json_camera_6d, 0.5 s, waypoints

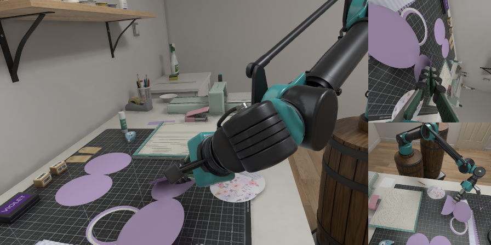R -16 112 542, -45 37 82, -20 -93 31, 1. Camera 395, -9 -94 -34
{"arm": {"position": [-0.016, 0.112, 0.542], "rotation": [-0.872, 0.028, -0.489, -0.202, -0.930, 0.307], "gripper": 0.001}}

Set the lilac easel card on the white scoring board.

{"arm": {"position": [-0.061, -0.002, 0.519], "rotation": [-0.867, 0.029, -0.497, -0.208, -0.928, 0.308], "gripper": 0.000}}
